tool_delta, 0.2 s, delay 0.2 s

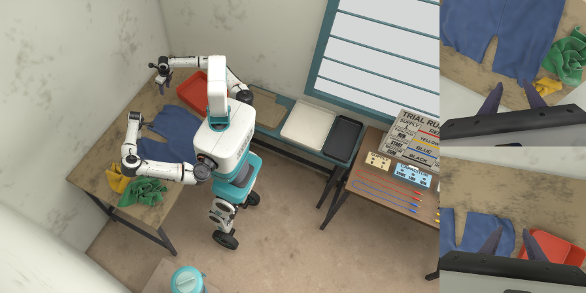R -421 1617 1418, -16 98 8, 47 0 88, 56. L -537 1574 1021, -22 96 14, 14 18 -98, 56. Base. Camera 2596, -4 85 52, 100 4 0

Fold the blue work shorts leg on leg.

R500500500 L481508511500499465500 B500500500
